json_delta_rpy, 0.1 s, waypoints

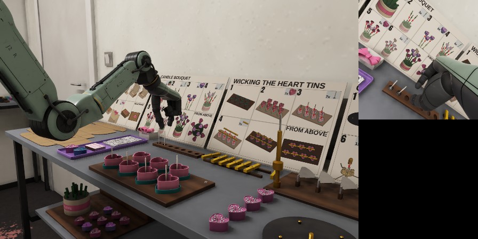R 727 111 102, 6 0 -100, 100 0 6, 8, tips 20 37 149, 21 76 150, 8 52 89, -13 48 79. Base. Camera -26 -736 329, 68 71 -19, 72 -70 0

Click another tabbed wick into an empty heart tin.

{"arm": {"position": {"x": 10.3, "y": 12.8, "z": -3.3}, "rotation": {"roll": 0.8, "pitch": -0.7, "yaw": 0.0}, "thumb": {"thumb_x": 0.0, "thumb_y": -0.1, "thumb_z": 0.0}, "index": {"index_x": 0.0, "index_y": -0.1, "index_z": 0.0}, "middle": {"middle_x": -0.1, "middle_y": 0.8, "middle_z": -0.1}, "ring": {"ring_x": 0.0, "ring_y": 0.0, "ring_z": -0.1}}, "base": {"forward": -0.5, "left": 0.0, "turn_left": 0.0}}
